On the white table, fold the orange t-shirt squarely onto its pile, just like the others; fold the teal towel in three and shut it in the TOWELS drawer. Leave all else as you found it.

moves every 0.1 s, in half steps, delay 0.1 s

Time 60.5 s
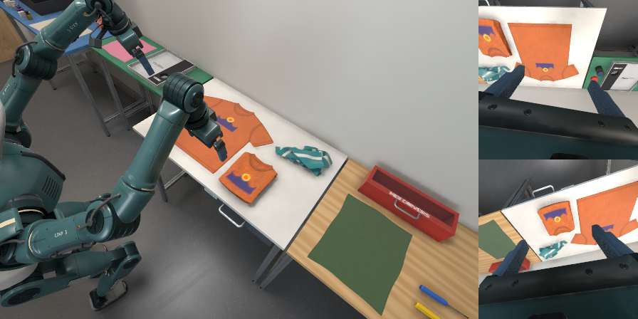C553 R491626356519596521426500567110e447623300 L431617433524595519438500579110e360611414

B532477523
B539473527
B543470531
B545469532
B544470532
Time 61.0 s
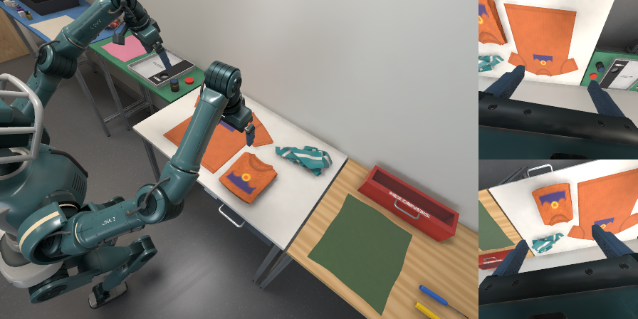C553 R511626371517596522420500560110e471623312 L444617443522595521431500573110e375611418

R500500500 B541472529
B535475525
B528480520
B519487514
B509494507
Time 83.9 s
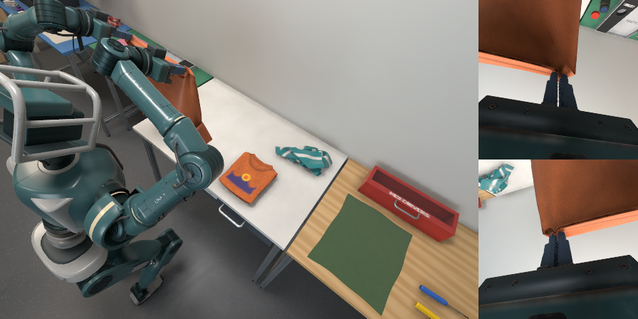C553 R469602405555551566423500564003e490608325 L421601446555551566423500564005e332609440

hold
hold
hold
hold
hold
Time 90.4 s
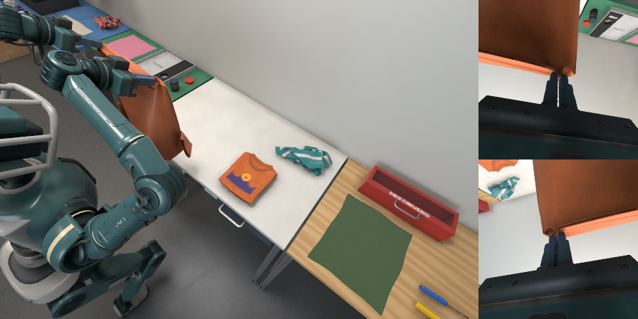C553 R451602390555551566423500564003e471608309 L402601431555551566423500564005e314609424

hold
hold
hold
hold
hold
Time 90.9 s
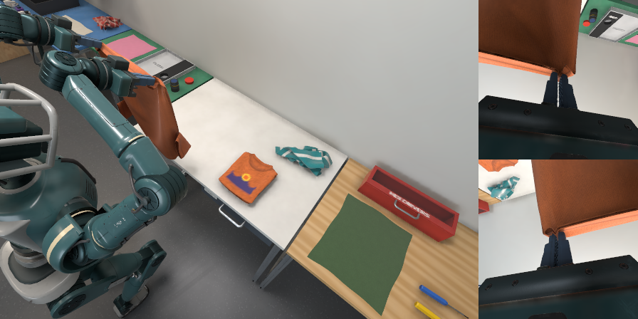C553 R451602390555551566423500564003e471608309 L402601431555551566423500564005e314609424

hold
hold
hold
hold
hold
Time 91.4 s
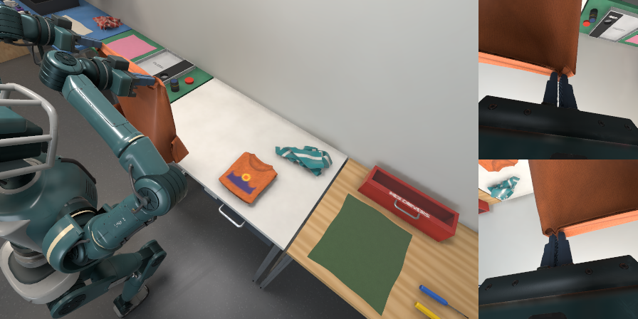C553 R451602390555551566423500564003e471608309 L402601431555551566423500564005e314609424

R500512498496500502500 L500512498496500502500
R502526498492500505500e503500490 L502526496494500505500
R504540498491500509500e504500483 L504540496491500509500
R503550494487500511500e509508489 L503550494487500511500
R505556493485500512500e514514497 L503556494485500512500
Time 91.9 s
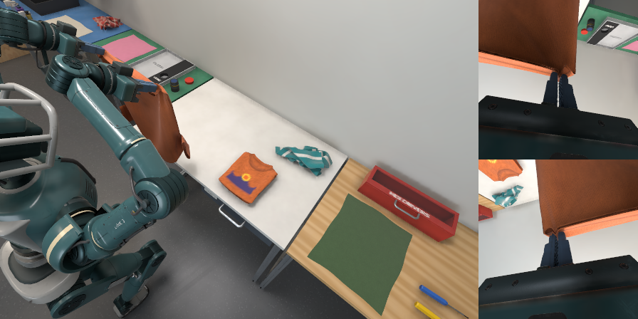C553 R451609389552557563423500564003e472608308 L403607430553557563423500564005e314609425

R505556493485500512500 L503556494485500512500
R503556494485500512500 L503556494487500511500
R503556494485500512500 L503556494487500513500
R504556498487500511500 L502556496487498511500
R502554500487500511500 L502556498487500511500
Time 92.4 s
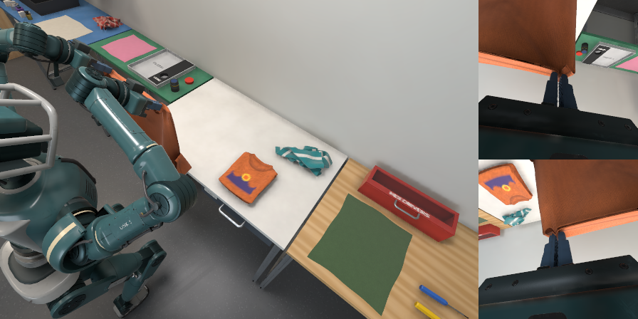C553 R452624388545571554423500564003e476612308 L404623428545570555423500564005e316612428

R502554502487500511500 L502554502487500511500
R502554504489500509500 L500554504487500509500e503512510
R502556504489500509500 L500554502487500509500
R500554502487500509500 L500554500489500509500
R502554502487500509500 L500556502489500511500
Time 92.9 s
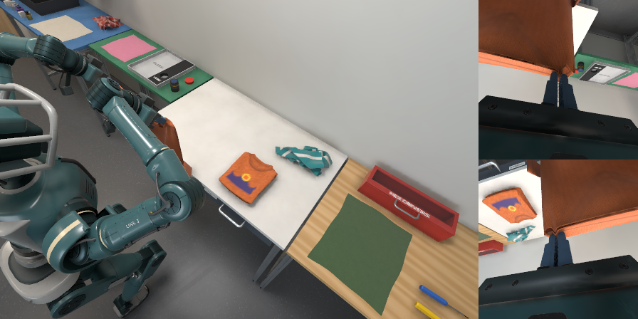C553 R453640388538580546423500564003e480618310 L404638428538580546423500564005e318616432

R502554502489500509500e511516505 L500554502489500511500
R502554502489500511500e510516503 L502552502487500509500
R502552502489500511500 L502552502487500509500
R502554502487500509500 L500554502489500511500
R504552504489500509500 L502554504489500509500
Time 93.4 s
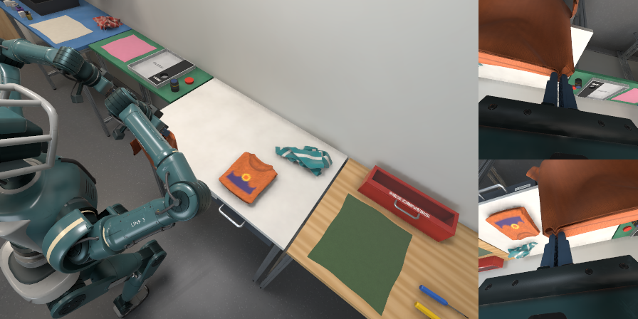C553 R453655389530588536423500564003e484623312 L405653429530588536423500564005e320620436

R509548513491500509500 L509548511491500509500e511512511
R518544520491500507500 L516542521491500509500e517510508
R520540524491500507500 L520540524491500507500
R520540524491500507500 L520540524493500507500
R523538526493500507500 L520538524493500507500
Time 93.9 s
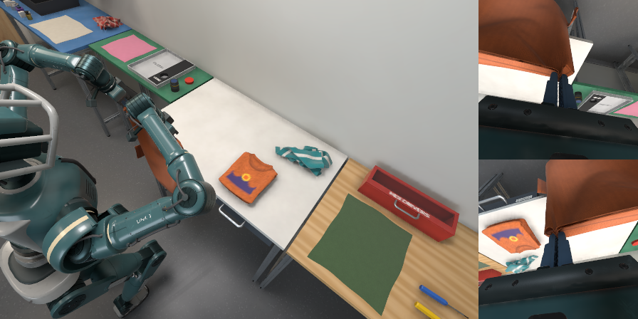C553 R457667393523593527424500564003e486629317 L409665434523593527423500564005e325625439

R525538526493500507500 L523538526493500507500
R525534530492500505500 L525534530492500505500
R525528532494500505500 L525528532492500505500
R527526532494500505500 L525526534494500505500
R529526531494500505500 L527526534495500507500
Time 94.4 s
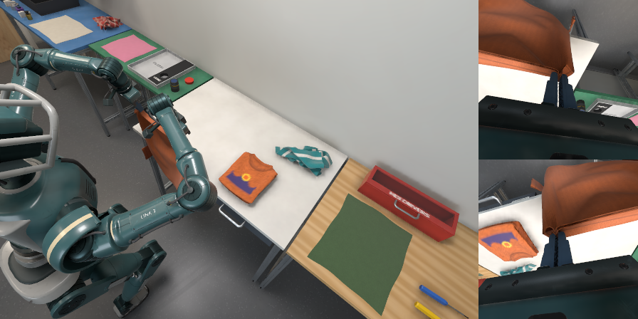C553 R464676401517596521424500564003e487635323 L415675442517596520423500564005e332630442

R529528533492500505500 L529528533495500507500
R527528534492500505500 L527528534494500505500e532510503
R527526534494500505500 L527526534494500505500e530510501
R527526532494500505500 L527526532494500505500e534514501
R527530530494500505500 L527530530494500505500
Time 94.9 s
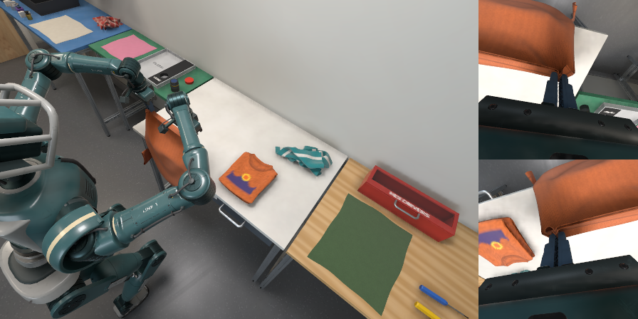C553 R471684410512598514424500564003e486640330 L423682451512598514423500564005e341633444

R525532530496500504500 L525532530494500505500
R525534530496500504500 L523534530496500504500
R525534528494500503500 L523534530496500504500
R525534528494500503500 L525534530496500502500
R525534530496500504500 L525534530496500502500
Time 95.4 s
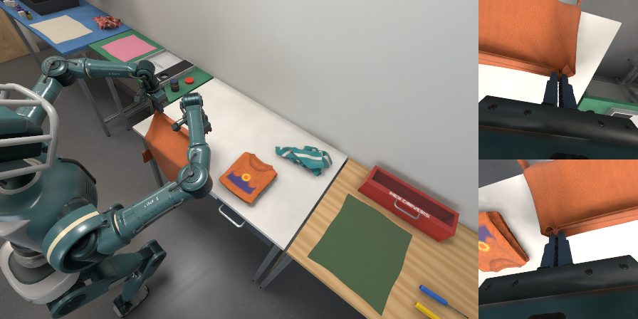C553 R478693419508599509424500564003e484645338 L430691459507599509423500564005e351639444

R525536530496500504500 L525534530496500504500
R525534528494500503500 L525534530496500504500
R525534528494500503500 L525534528496500504500
R525532528496500504500 L523532528496500504500
R518526522496500502500 L518524522496500502500
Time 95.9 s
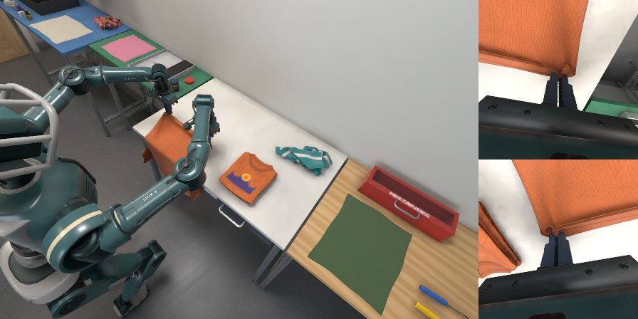C553 R485703427503600504424500564003e478651348 L437701467503600504423500564005e362646442

R511516513 L512516515
R505506506 L505506508500500500500
R502502502500500500500
hold
hold
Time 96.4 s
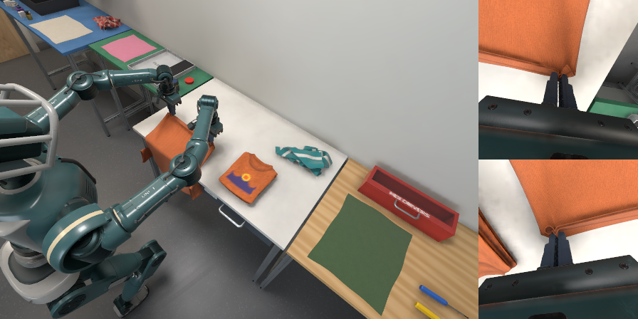C553 R487706429502600503424500564003e474654353 L439704470502600502423500564005e368650440

hold
L500500500
R502500500 L502500502
hold
R502500502
hold
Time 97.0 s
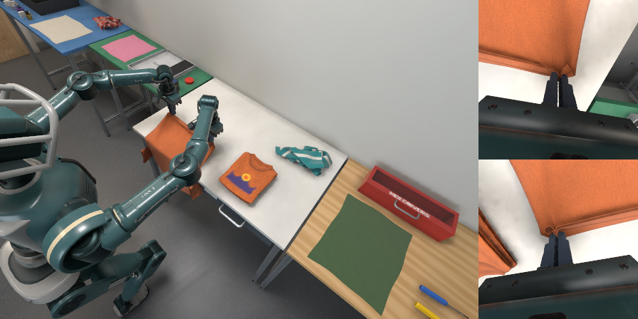C553 R487706429502600503424500564003e474654354 L439704470502600503423500564005e368650440

hold
hold
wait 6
B504500500
B513500500
B526500500
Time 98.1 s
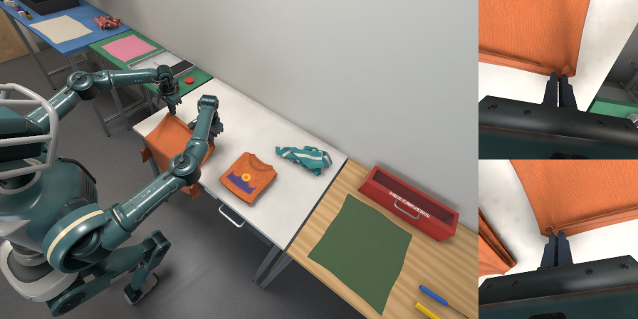C553 R488705430502600503423500564003e474654354 L439704470503600503423500564005e369650440

R502502502 B539500500
B550499500
B557499500
B560500500
B560500500
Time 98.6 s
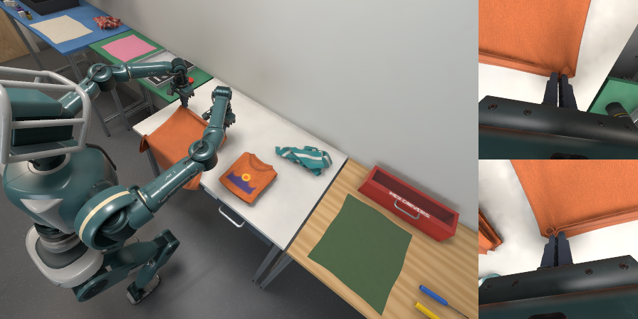C553 R502705447502600503423500564003e489654371 L454704487503600503423500564005e383650457

B558500501
B551499501
B542499500
B530500500
B518500500
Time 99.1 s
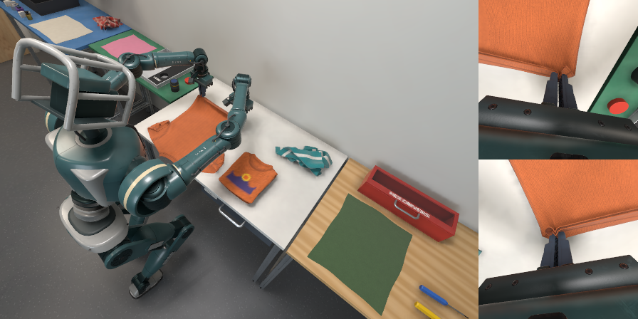C553 R521706470502600502423500564003e508654394 L473704510502600502423500564005e402650480

hold
hold
hold
hold
hold
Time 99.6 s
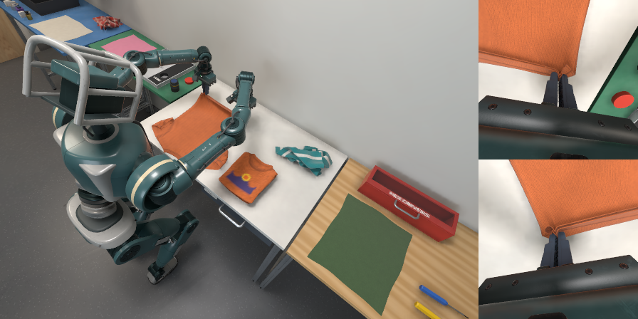C553 R524705473502600503423500564003e510654397 L475704513502600503423500564005e405650483

hold
hold
R502504504 L502504504
R507508507502500498500 L507508509502500500500
R511514513 L511512513
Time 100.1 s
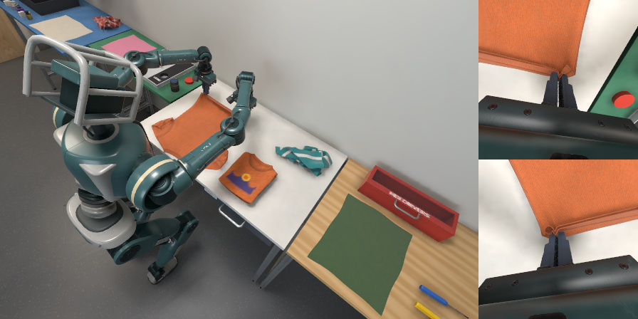C553 R524706474502600503423500564003e510655398 L476704514503600503423500564005e405650483

R514516517502500498500 L514516517502500498500
R514518519502500498500 L514518519504500498500
R514518517504500498500 L514518519504500498500
R514518517506500495500 L516518517504500496500
R515518515 L514518517506500495500
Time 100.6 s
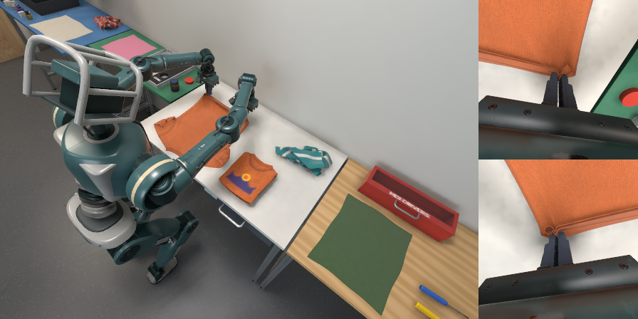C553 R528711478504600506423500564003e506658402 L480709519504600505423500564005e411654480

R511514513504500496500 L509514513
R507508509504500498517 L507510509504500498515
R505504506 L505504506
R503502506500500500533 L503500506500500500531
R505500508502500498500 L507500505502500500500
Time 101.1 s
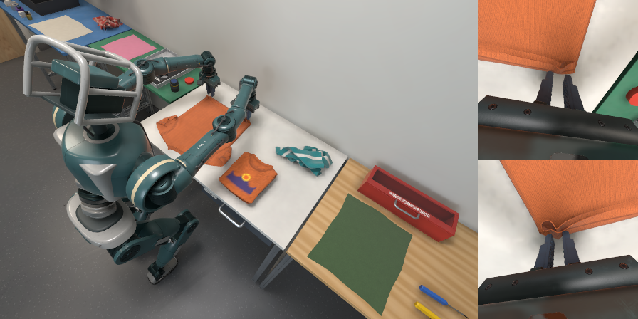C553 R530713481506599508423500564020e503660405 L482712521507599508423500564023e413656479

R509500509504500496500 L511498507504502498500
R511498513506500495500 L511496513506500495500
R512494515506500495500 L514494517505500493500
R514482517507500493500 L516482517507500493500
R514468517509500491500 L514468517509500491500
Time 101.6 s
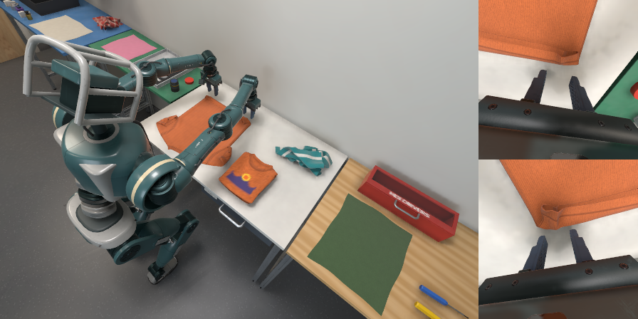C553 R533712484510599512423500564040e499660408 L485711525510599512423500564040e416657477

R511454511511500491500 L509454513511500491500
R507444507511500491500 L505446506511500491500
R495438494 L495440492506500495500
R484432481498500500500 L484434483498500502500
R477426472494500505500 L477428474494500505500
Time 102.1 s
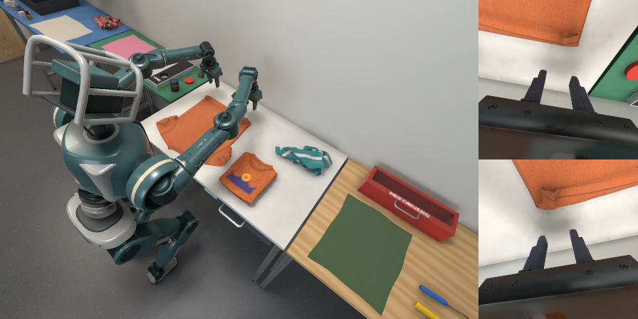C553 R534698485517597519423500564040e504653403 L485697526516597519423500564040e411650479

R473426468495500507500 L473426466492500505500
R473436468493500507500 L471436469493500507500
R477454474493498507500 L477454474493500507500
R487476485 L488476485
hold
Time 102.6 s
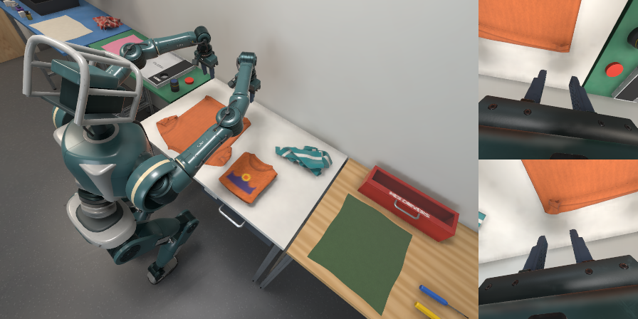C553 R528682478511598514423500564040e507643398 L479680518511598513423500564040e406640479

hold
hold
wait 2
R498502498 L498500500
L498500498
hold
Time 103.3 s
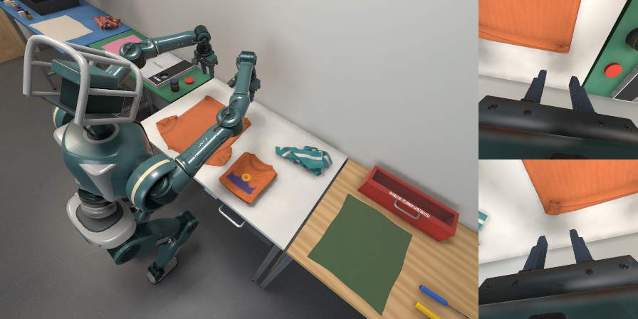C553 R527682477511598514423500564040e507643397 L479680518511598513423500564040e406639479

hold
hold
R488500497500506504500 L500504502
R473502493501512506500 L500508502
R459504488503518510500 L500512500
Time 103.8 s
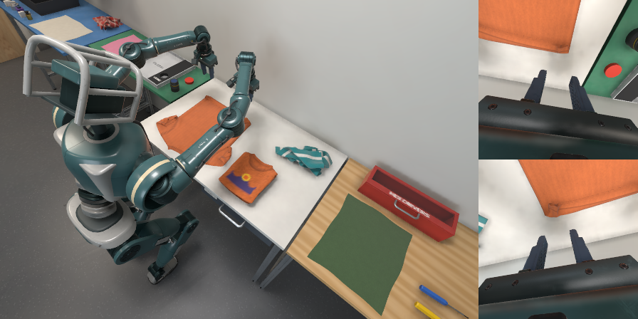C553 R525682477510599514425498566040e508643397 L479680518511598513423500564040e405639480

R448506485503522512500 L498514500
R444506483503524514500 L498514502
R440506486503524514497 L498514502498500502500
R440508484504524516500 L500514500
R442508484504524516500 L500516500
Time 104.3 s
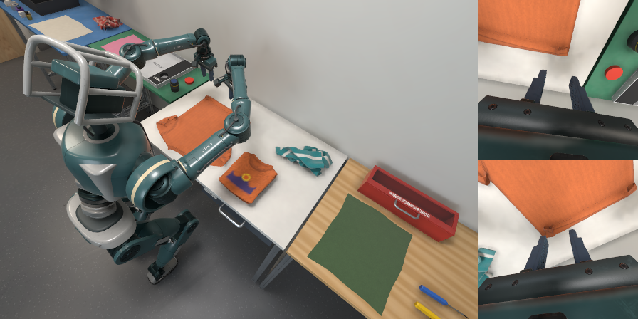C553 R510683473502599515441489580037e513643391 L478684518510599512423500564040e405641481

R442506484503524514500 L498516502
R442506486503524514500 L498516502500500500497
R442506486503526514500 L498514502
R442506484503526514500 L500514502498500500500
R442504484503524514500e509496485 L500514500
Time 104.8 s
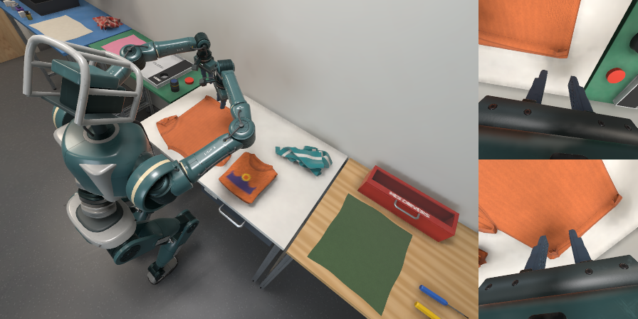C553 R494685468494598519464480591037e517644386 L478688519510599512423500564037e405643481

R444506485506524516497e509496485 L500516500
R442506486506524516497 L498516502
R442506486503524514500 L498516502
R444504485503524514500 L498514500
R442506486503524514500 L498514500498500502500
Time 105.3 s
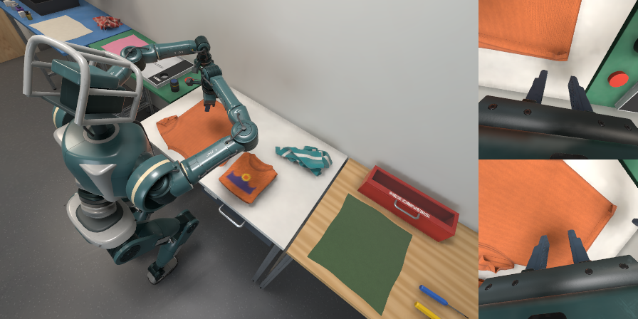C553 R479687464486596526490473596034e519643383 L478693519510599512423500564037e404645482

R443510491502524516500 L500514502
R441514498498522516500 L500516502
R440520504496522517500 L498516502
R440522506496522517500 L498514502500500500497
R442522508494522517500 L500514502
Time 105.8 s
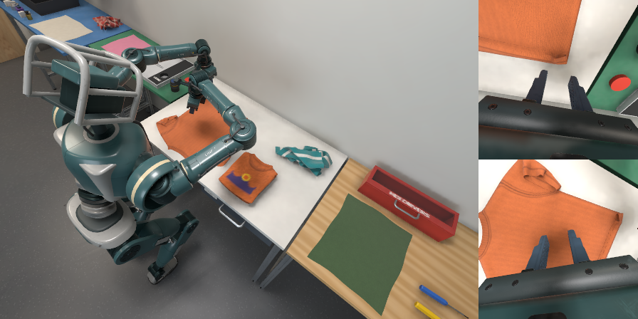C553 R463691463479593529515474595034e518644385 L477697519509599511423500564037e404647483

R442522508493522515500 L500514500
R440522508494522517500 L498516500
R440522508496522517500 L498516502498500502500
R443522510496522517500 L498516502
R442520508494522517500e478500524 L500514500
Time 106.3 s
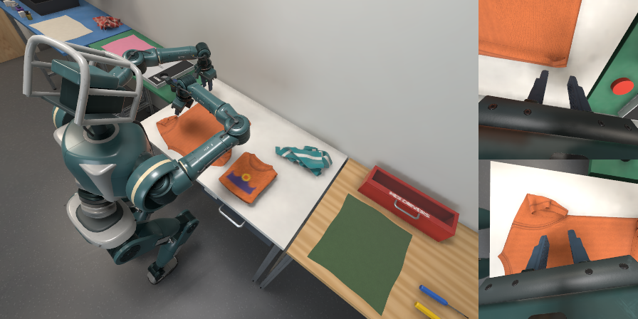C553 R446697465471591529538483591034e513647392 L477701520508599510423500564034e404649483

R440520508494522517500e476504526 L498514502
R441520510495522515500e476508526 L498514502
R443522510496522517500e474508527 L498516502
R444520507496522517500e476510524 L498514500498500500500
R456514506497518512500 L500510500
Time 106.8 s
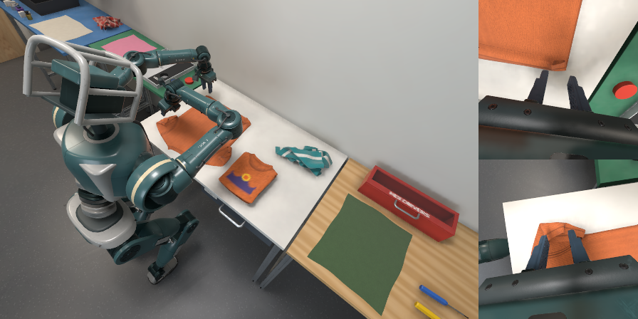C553 R430703467464588531559496581034e507648399 L477705520508599510423500564034e404651484

R470510503497510508500 L500508500
R486506501498504504500 L500504500
hold
hold
hold
hold
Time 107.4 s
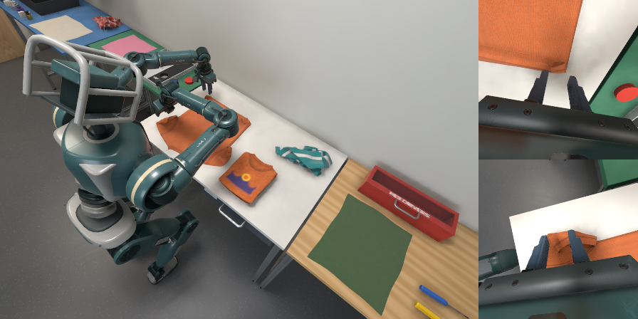C553 R425705468462587532564500577034e504650402 L477706520508599509423500564034e404652484

R502506498 L500504500
R504514496 L498512498
R505524493 L496520498
R505530491 L496524496
R507532489 L496526496
R507532489 L496526496
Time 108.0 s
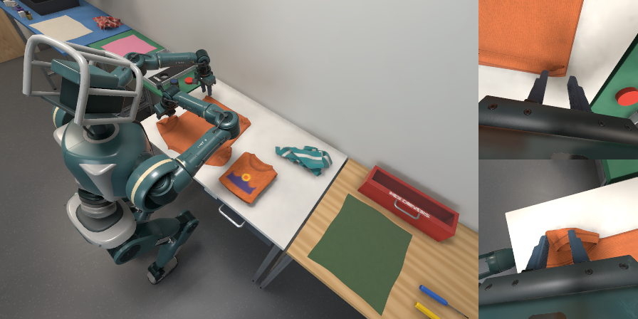C553 R426709466462587532564500577034e505652402 L476710520508599509423500564034e403653485

R507532489 L496524496
R505530489 L496524496
R503524492 L496518496
R504516496 L498512498
R502508498 L500506500
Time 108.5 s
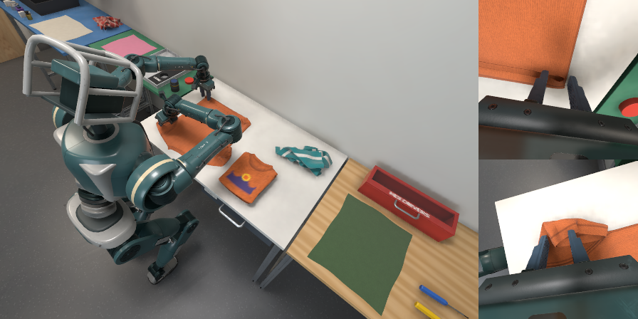C553 R427717463461587532564500577034e507656401 L475716519508599509423500564034e401656486

hold
hold
R500498500500500500482 L500500500500500500490
L500500500500500500490
R500500500 L500500500500500500490
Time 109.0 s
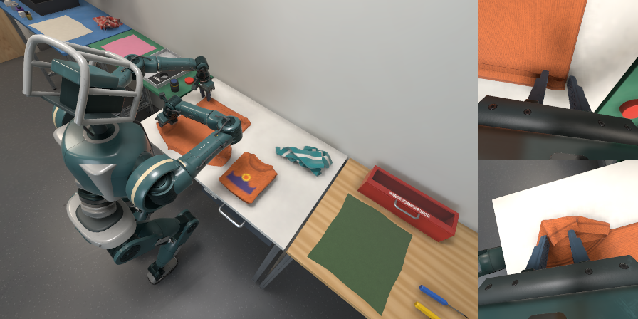C553 R427718463461587532564500577033e508656401 L475717519508599509423500564029e401656486

L500500500500500500490
hold
hold
R500500500500500500492 L500500500500500500493
R500500500500500500492 L500500500500500500493
